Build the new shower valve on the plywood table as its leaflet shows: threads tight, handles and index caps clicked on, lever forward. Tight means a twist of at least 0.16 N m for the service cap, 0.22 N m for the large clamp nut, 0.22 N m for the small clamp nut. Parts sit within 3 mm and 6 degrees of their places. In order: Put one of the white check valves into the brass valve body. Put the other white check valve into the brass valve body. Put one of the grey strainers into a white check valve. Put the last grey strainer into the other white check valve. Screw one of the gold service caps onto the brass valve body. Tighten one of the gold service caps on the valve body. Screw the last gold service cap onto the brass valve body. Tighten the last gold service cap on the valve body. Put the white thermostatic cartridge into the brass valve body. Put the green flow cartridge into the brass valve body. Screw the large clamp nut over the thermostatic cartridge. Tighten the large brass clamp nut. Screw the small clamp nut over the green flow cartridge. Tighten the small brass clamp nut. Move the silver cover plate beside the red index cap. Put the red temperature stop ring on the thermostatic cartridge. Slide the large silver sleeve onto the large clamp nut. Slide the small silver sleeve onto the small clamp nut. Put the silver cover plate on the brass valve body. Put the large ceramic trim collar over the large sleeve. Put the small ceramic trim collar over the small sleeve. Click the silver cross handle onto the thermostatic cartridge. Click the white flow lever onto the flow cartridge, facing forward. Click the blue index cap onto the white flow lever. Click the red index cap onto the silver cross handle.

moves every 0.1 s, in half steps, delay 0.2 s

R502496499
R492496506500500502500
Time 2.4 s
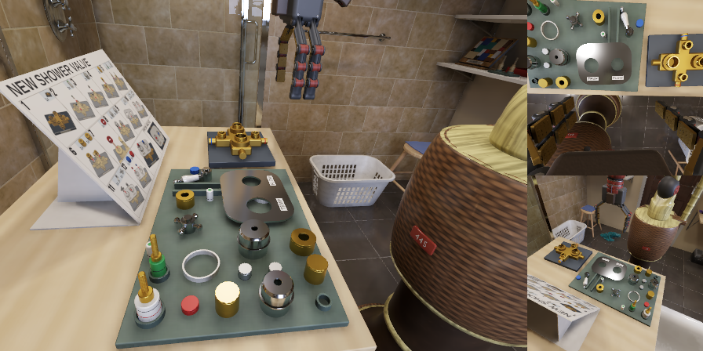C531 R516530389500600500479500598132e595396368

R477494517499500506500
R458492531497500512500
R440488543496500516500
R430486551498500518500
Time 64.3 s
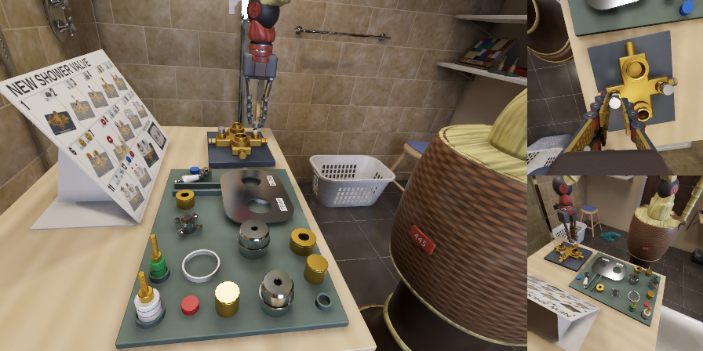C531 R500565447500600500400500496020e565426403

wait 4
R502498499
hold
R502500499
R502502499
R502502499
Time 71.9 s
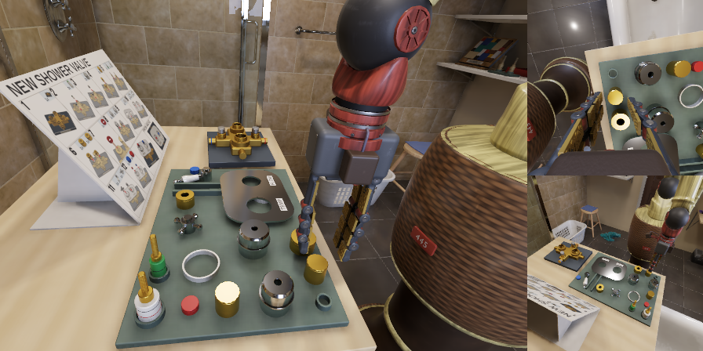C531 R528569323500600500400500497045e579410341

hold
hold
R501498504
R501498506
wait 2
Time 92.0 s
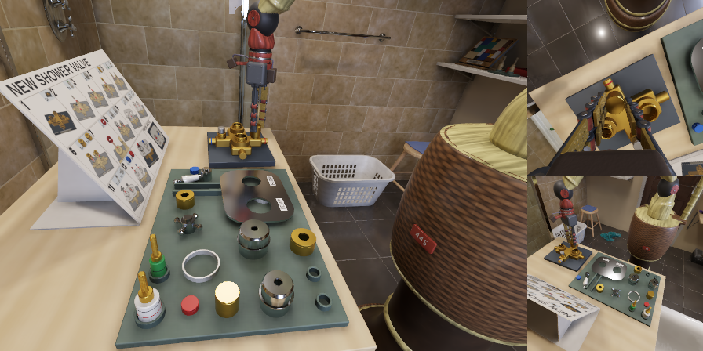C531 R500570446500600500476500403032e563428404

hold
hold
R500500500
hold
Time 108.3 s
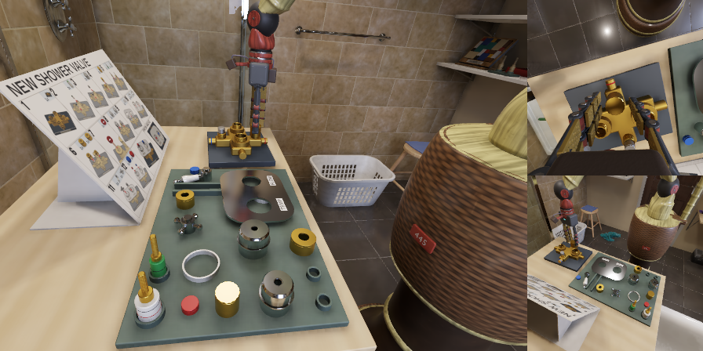C531 R500570446500600500494500400050e563428404

R500496498500440500500
R502496499500438500500
R502496499500438502500
R502496499500438502500
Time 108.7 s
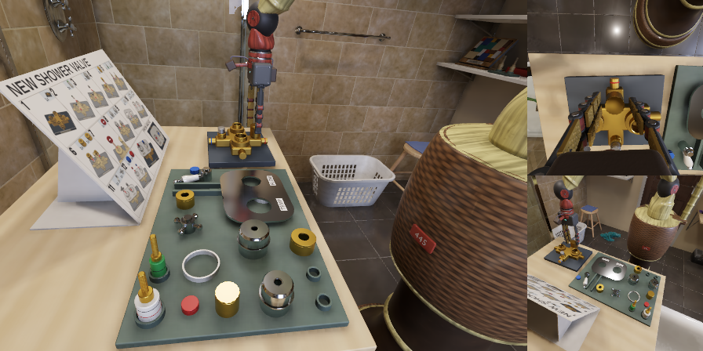C531 R500570446501600500532500405050e563428404

R502496500500440500500
R502496500500440500500
R502496499500438500500
R502496499502438500500
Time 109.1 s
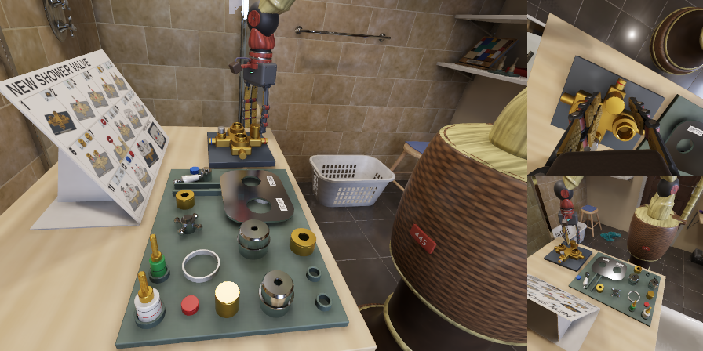C531 R500570446500600500571500430050e563428404

R502496499502438500500
R502496499500438500500
R502496499500438500500
R502496499500440500500
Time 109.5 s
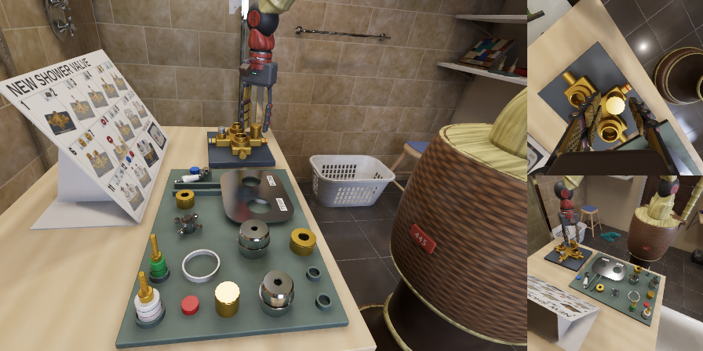C531 R500570446500600501595500470050e563428403

R503496497500440500500
R502496499500438500500
R502496499500438500500
R502498499500438500500
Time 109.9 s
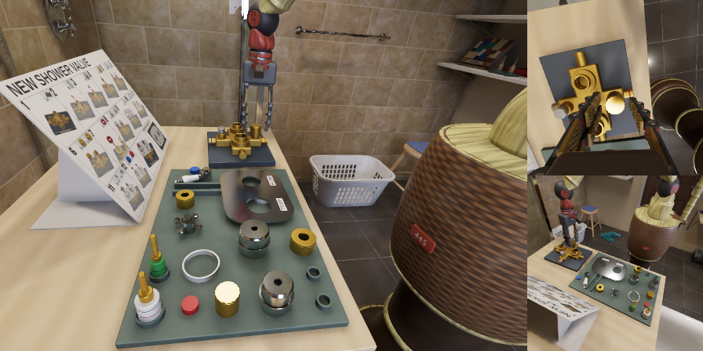C531 R500570446500600501600500510050e563428403

R502498499500438500500
R502496499500438500500
R502494500500440500500
R502496500500440500500
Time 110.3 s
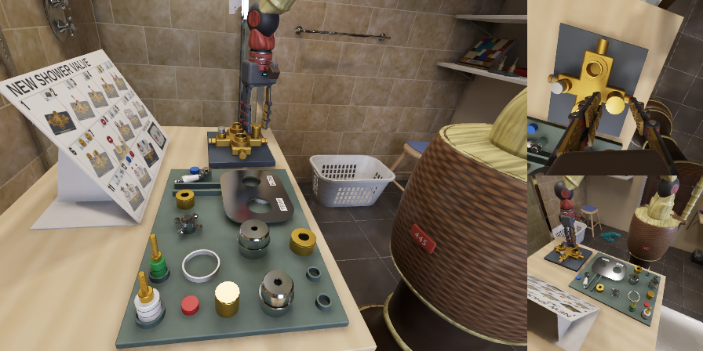C531 R500570446500600500584500554050e563428403

R502498499500438500500
R502496499500438500500
R502496499500438500500
R502496499500438502500
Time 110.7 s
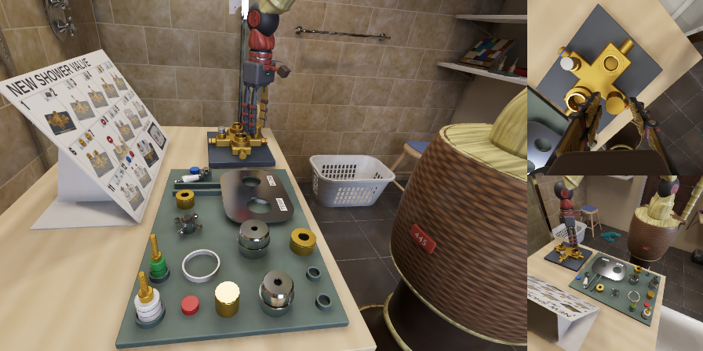C531 R500570446500600500546500589050e563428404

R502496499500448502500
R502496499502472500500
R500496498
hold
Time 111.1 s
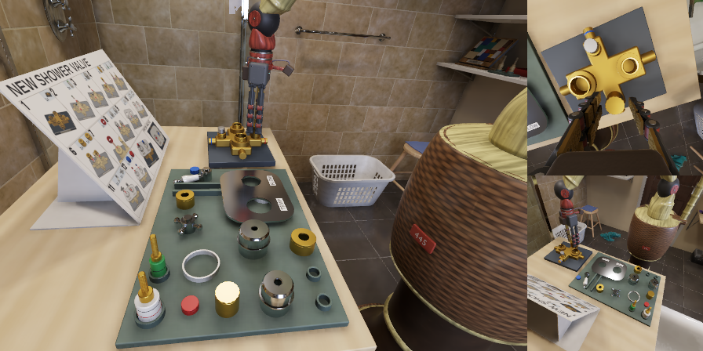C531 R500570447499600500510500599050e564428404

R502496499
hold
hold
hold
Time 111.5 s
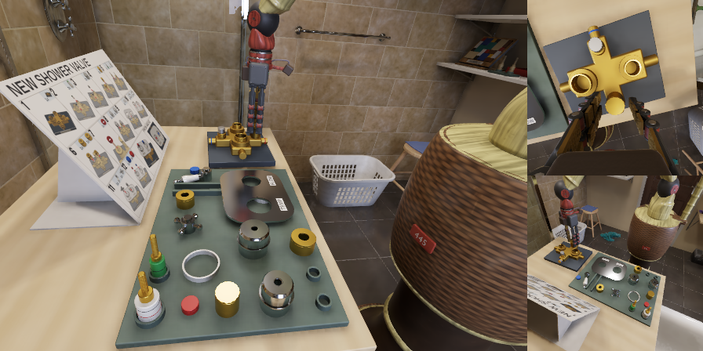C531 R500570446500600501507499600050e563428403

R502496499500500500460
R502496499500500500460
R502496499500500500460
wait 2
R502496499500500500460
R502496499500500500463
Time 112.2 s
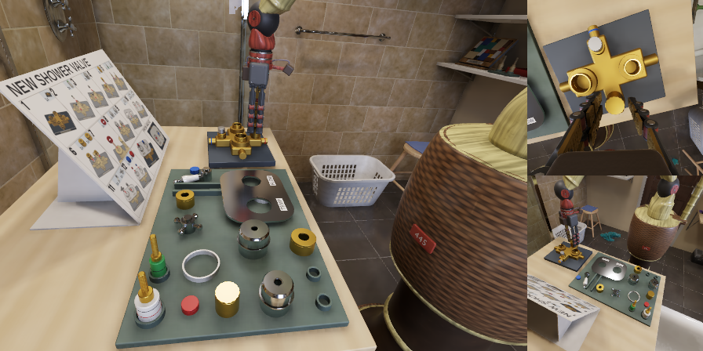C531 R500570446500600500507500600041e563428403

hold
hold
hold
hold
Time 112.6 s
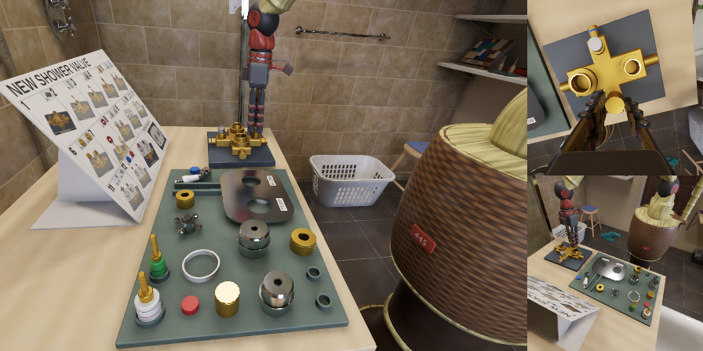C531 R500570446500600500507500600032e563428403

hold
hold
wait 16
R502496499500512500500
R502496499500542500500
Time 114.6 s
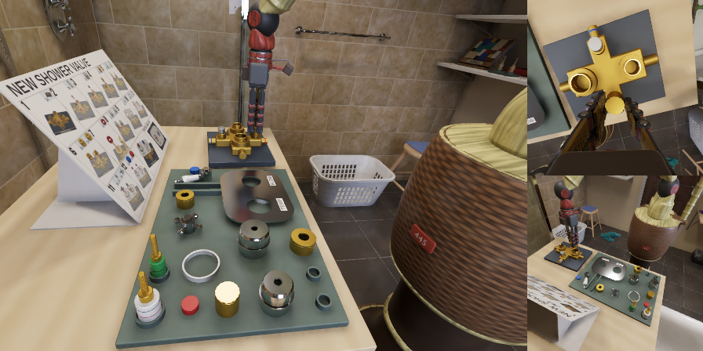C531 R500570446500600500507500600032e563428403

R502496499500570502500
R502496499500580502500
R502496499500580500500
R502496499500578500500
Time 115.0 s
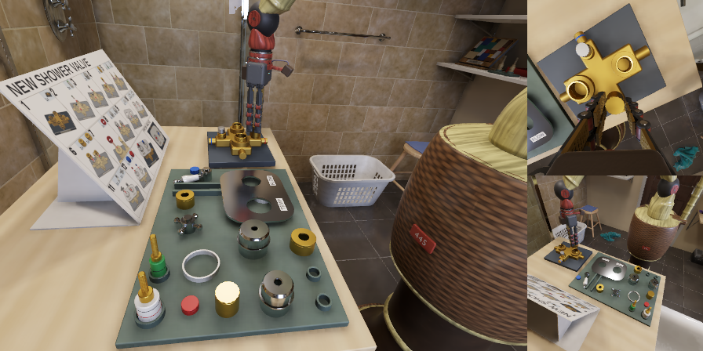C531 R500570446500600500535500594032e563428403

R502496499500580500500
R502496499500580500500
R502496499500580502500
R502496499500580500500
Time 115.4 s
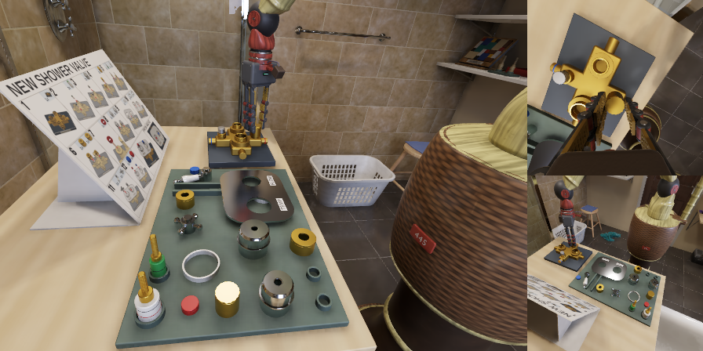C531 R500570446500600501586500552032e563428403

R502496499500580500500
R502496499500580502500
R502496499500580500500
R502496499500578500500
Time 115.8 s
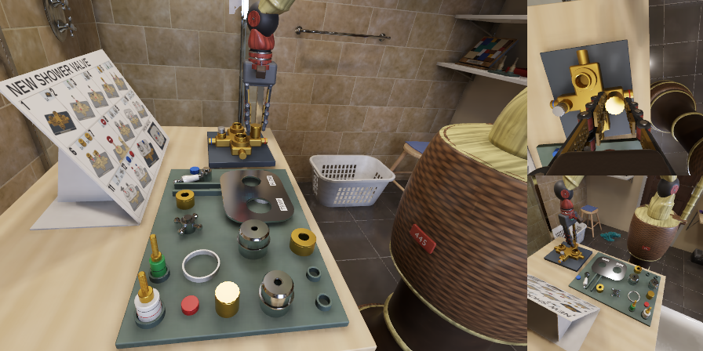C531 R500570446500600500600500502032e563428403

R502496499500578500500
R502496499500580500500
R502496499500580500500
R502496499500580500500
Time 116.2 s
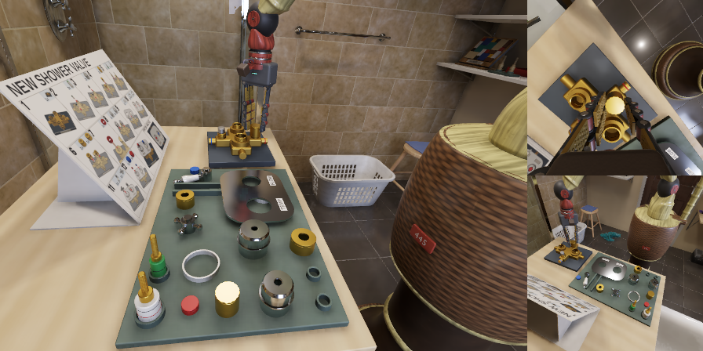C531 R500570446501600500584500446032e563428404

R502496499500580500500
R502496499500580500500
R502496499500580500500
R502496499500568500500
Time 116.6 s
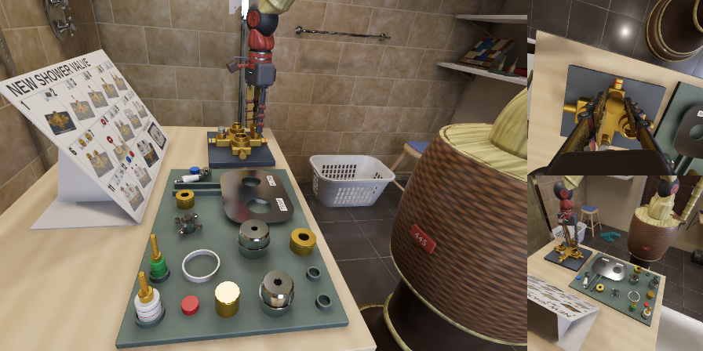C531 R500570446501600500538500408032e563428404

R502496499500536500500
hold
hold
R502496499500500500518
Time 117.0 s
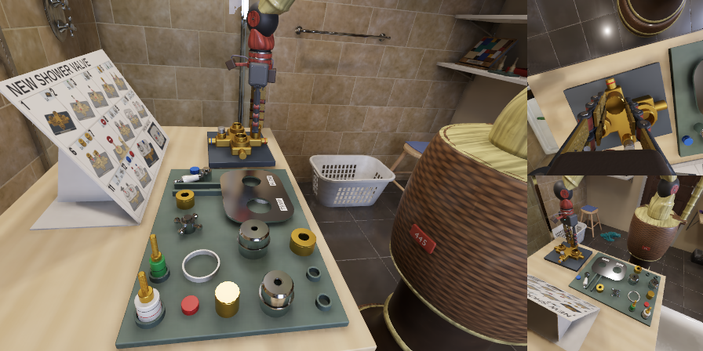C531 R500570446500600500494500400032e563428404

hold
hold
hold
hold
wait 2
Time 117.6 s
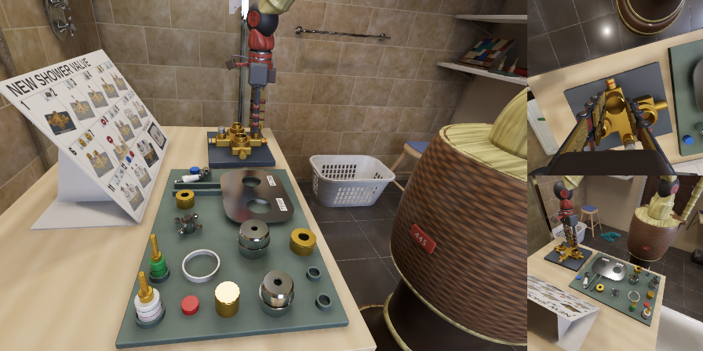C531 R500570446500600500493500400037e563428404

hold
hold
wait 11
R502496499500490500500
R502496499500466500500
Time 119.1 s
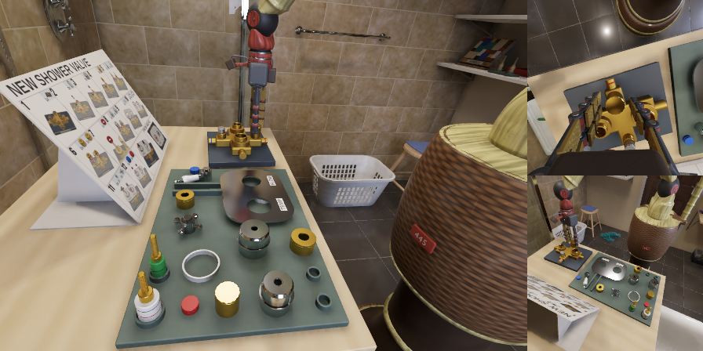C531 R500570446501600500493500400050e563428404

R502496499500446500500
R502496499500440500500
R502496499500438500500
R502496499500438502500
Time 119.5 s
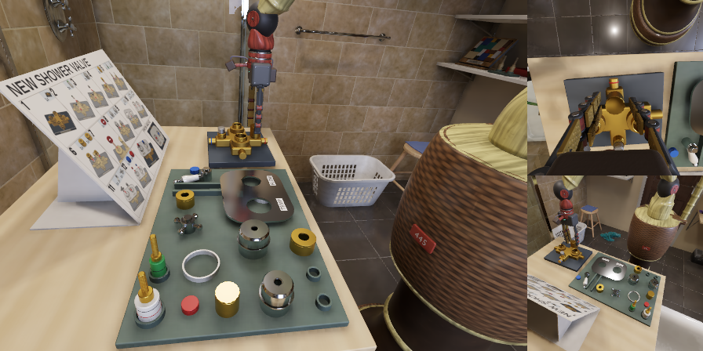C531 R500570446501600500527499404050e563428404

R502496499500438502500
R502496499500438500500
R502496499502440500500
R502496499500440500500
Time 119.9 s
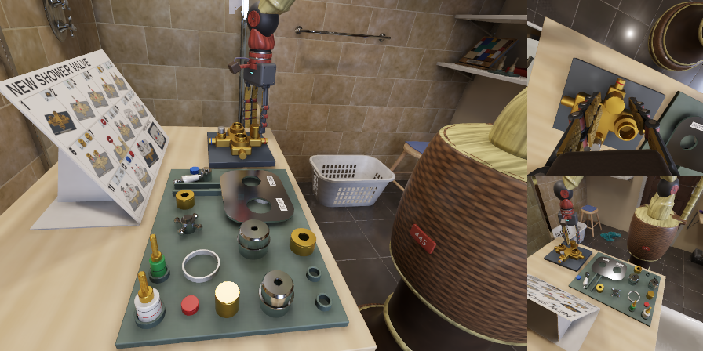C531 R500570446501600500568499426050e563428404

R502496499500438500500
R502496500500438500500
R502496499500438500500
R502496499500438500500
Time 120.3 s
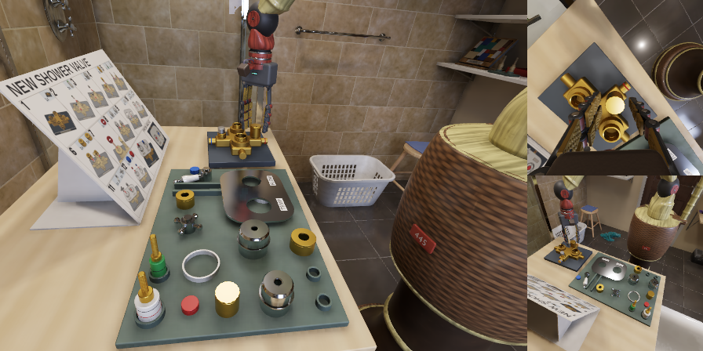C531 R500570446501600500593500464050e563428404

R502496499500438500500
R502496499500440500500
R502496499500440500500
R502496499500438500500
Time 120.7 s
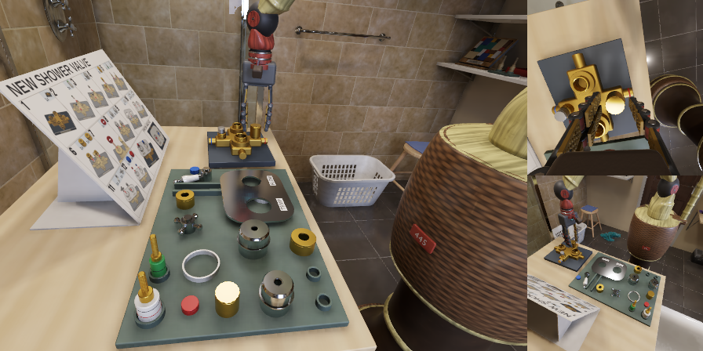C531 R500570446501600500600499504050e563428403

R502496499500438500500
R502496500500438502500
R502496500500438502500
R502498499502440500500
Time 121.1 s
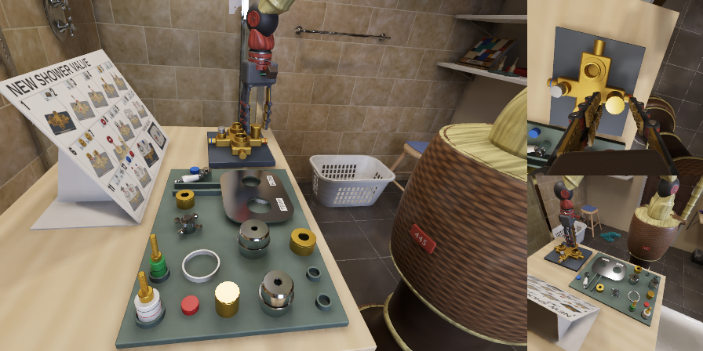C531 R500570446500600500584500554050e563428404

R501498496502440500500
R501496496500438500500
R502496499500438500500
R504496499500438500500
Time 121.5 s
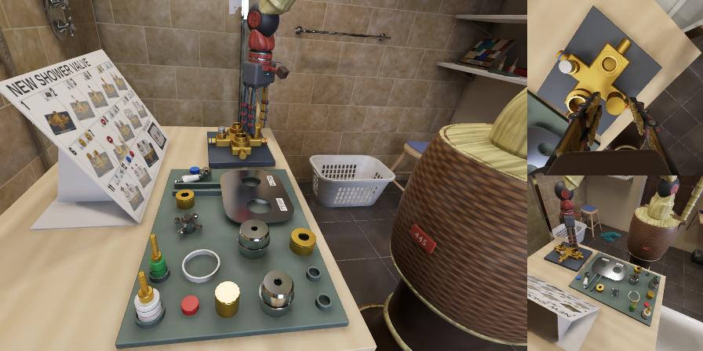C531 R500570446500600501556500583050e563428403

R504496499500438500500
R502496499500448500500
R502496499500472500500
hold
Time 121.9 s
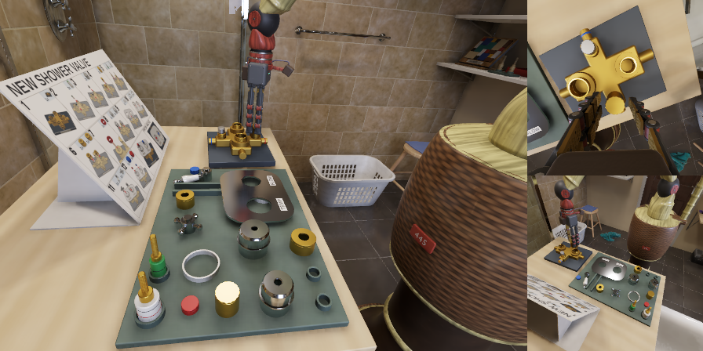C531 R500570446500600500510500600050e563428403

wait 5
R502496499500500500460
R502496499500500500460
R502496499500500500460
hold
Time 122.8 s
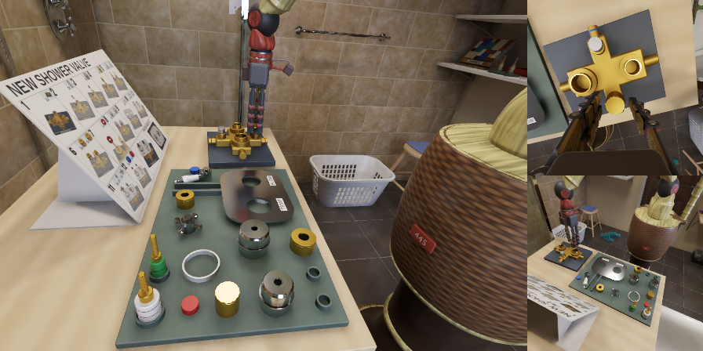C531 R500570446500600500507500600050e563428404

R502496499502500500460
R502496499502500500460
hold
hold
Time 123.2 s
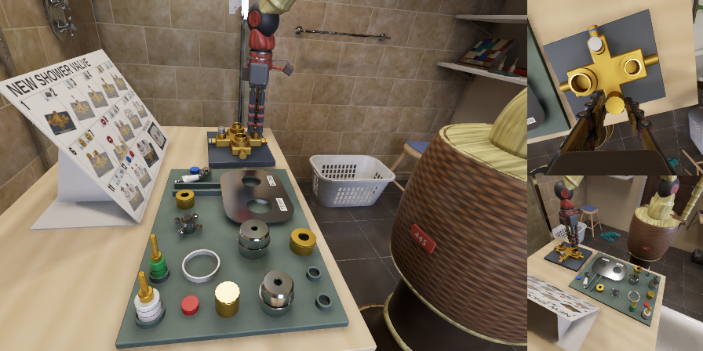C531 R500570446500600501507499600033e563428403

hold
hold
hold
hold
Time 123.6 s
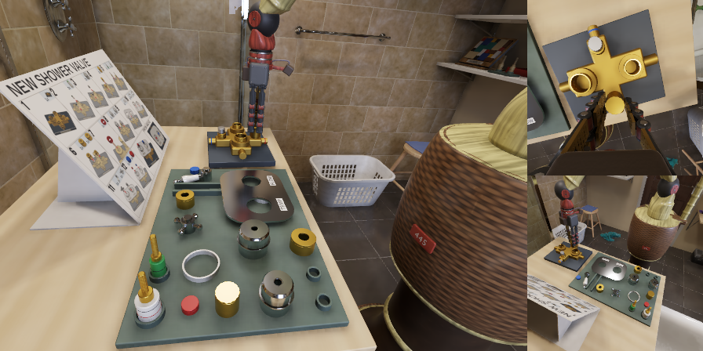C531 R500570446500600501507499600032e563428403

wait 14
R502496499500512500500
R502496499500542500500
R502496499500570500500
R502496499500580502500
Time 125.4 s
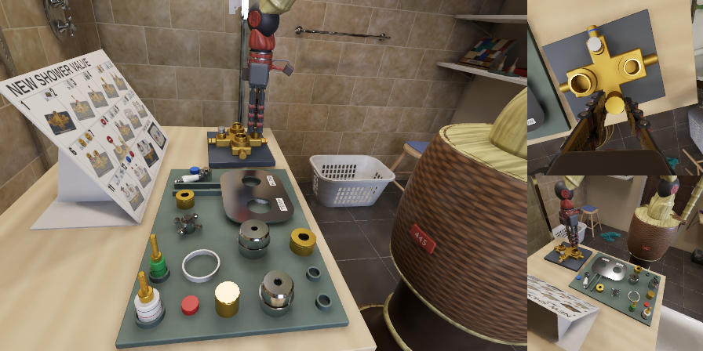C531 R500570446500600501514499599032e563428403

R502496499500580502500
R502496499500578500500
R502496499500580500500
R502496499500580502500
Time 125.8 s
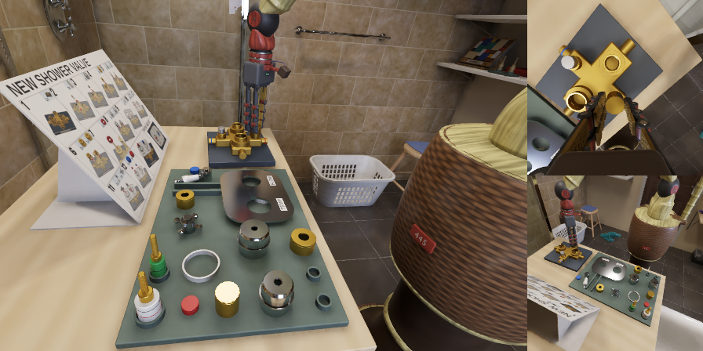C531 R500570446500600501561499579032e563428403

R502496499500580502500
R502496499500580502500
R502496499500580502500
R502496499500580502500
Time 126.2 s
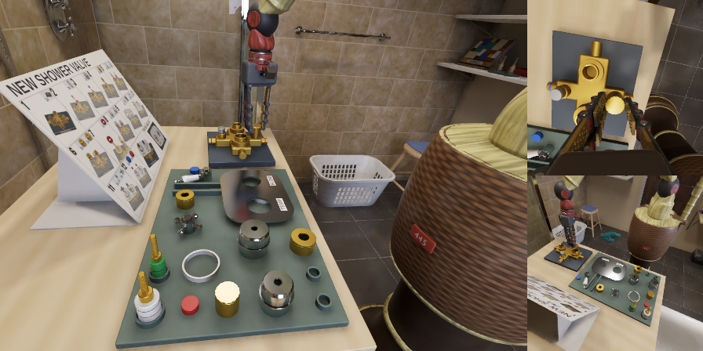C531 R500570446501600501595499532032e563428403

R502496499500580502500
R502496499500580502500
R502496499500578502500
R502496499500578500500
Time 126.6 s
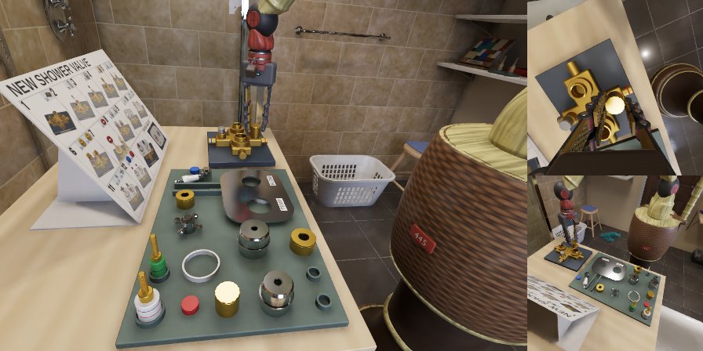C531 R500570446501600500594499465032e563428404

R502496499500580500500
R502496499502580500500
R502496499502580500500
R502496499500580500500
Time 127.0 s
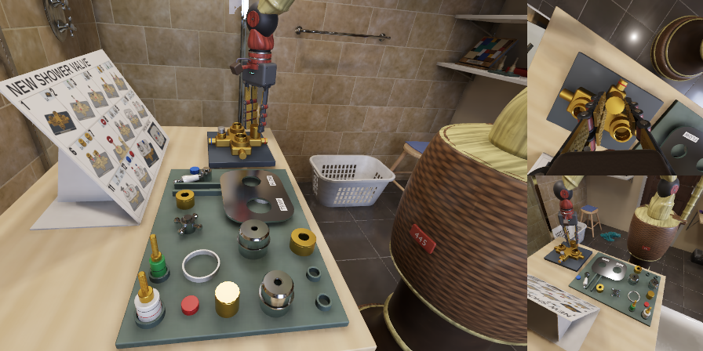C531 R500570446501600500558499419032e563428404

R502496499500580500500
R502496499502568500500
R502496499500536500500
R502496499500510500500
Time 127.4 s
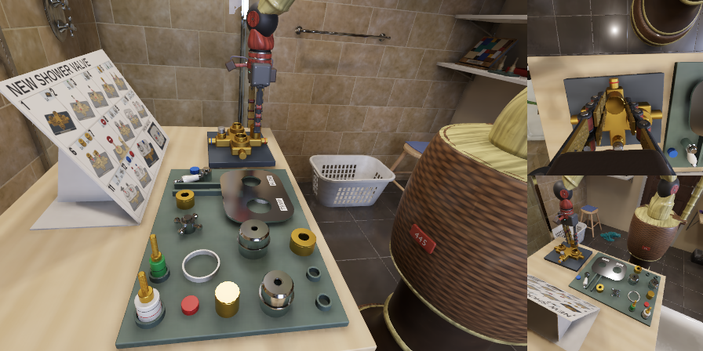C531 R500570446501600499510499400032e563428404

hold
hold
R502496499500500500518
hold
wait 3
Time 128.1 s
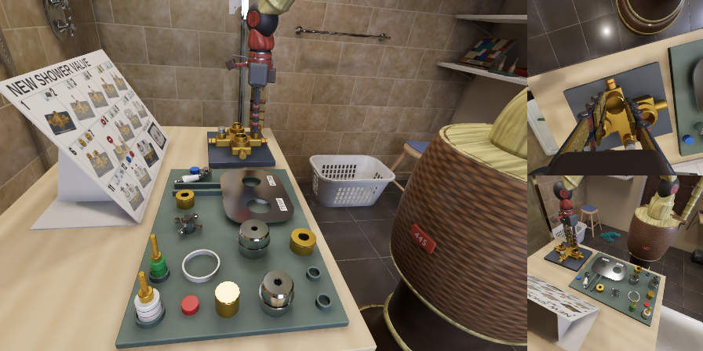C531 R500570446500600499493499400032e563428404

hold
hold
hold
hold
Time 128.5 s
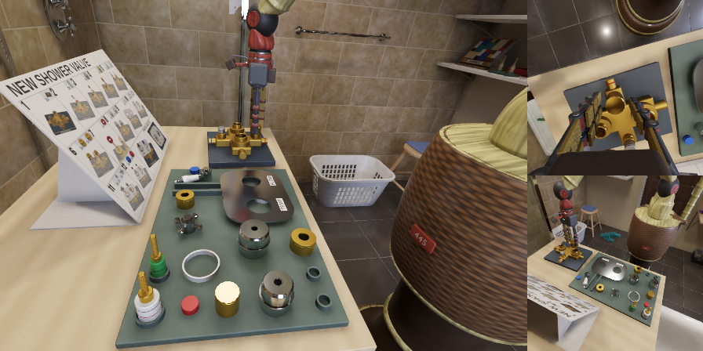C531 R500570446501600499493499400050e563428404

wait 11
R502496499500490500500
R502496499500466500500
R502496499500446500500
R502496499500440500500
R502496499500438500500
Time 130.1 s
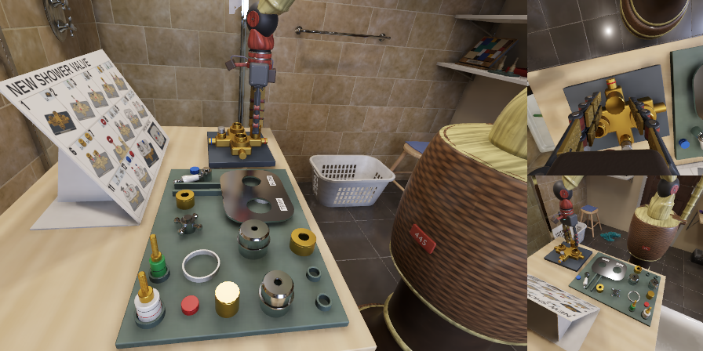C531 R500570446501600499505499400050e563429404

R502496499500438502500
R502496499500438502500
R502496499500438500500
R502496499502440500500
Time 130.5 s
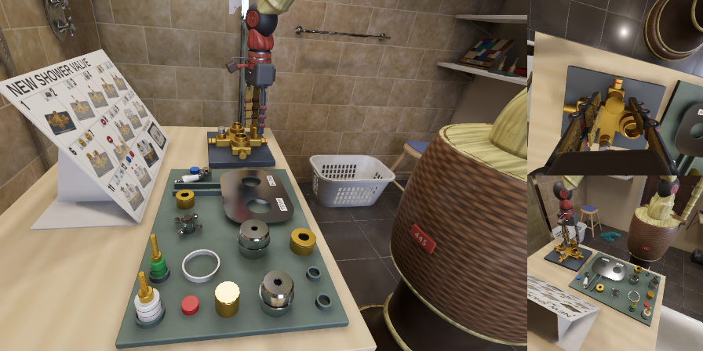C531 R500570446501600499549499413050e563428404

R502496499502440500500
R502496499500438500500
R502496500500438500500
R502498500500438500500
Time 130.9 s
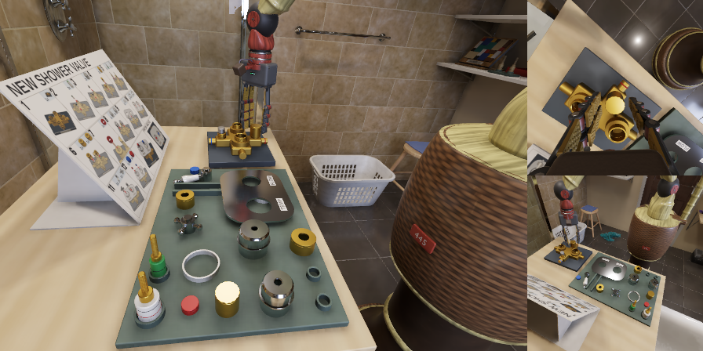C531 R500570446501600500582500443050e563428403

R502496499500438500500
R502496499500438500500
R502496499500440500500
R502496499500440500500
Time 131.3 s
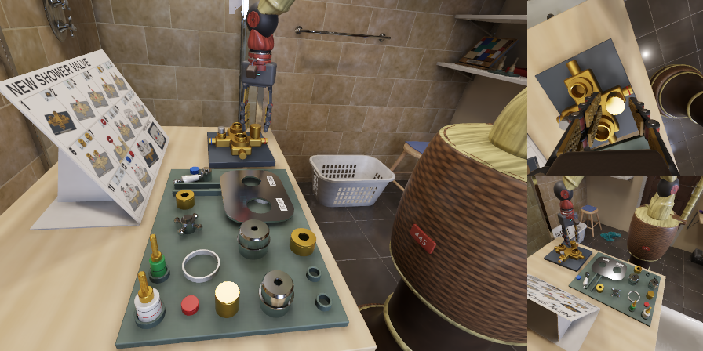C531 R500570446501600500600499493050e563428403

R502496499500438500500
R502496499500438500500
R502496499500438500500
R502496499500438500500
